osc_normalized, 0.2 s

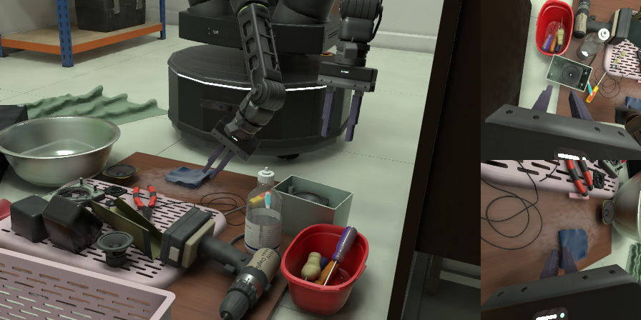R 462 53 55, 3 -54 -84, 12 -83 54, 14. L 518 378 234, 21 -2 -98, -7 -100 0, 40. Camera 1575 596 615, -85 -35 -39, -40 92 3

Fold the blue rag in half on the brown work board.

[0.007, -0.005, 0.063, 0.079, 0.089, 0.275, 0.75, 0.000, 0.000, 0.000, 0.000, 0.000, 0.000, 0.27]
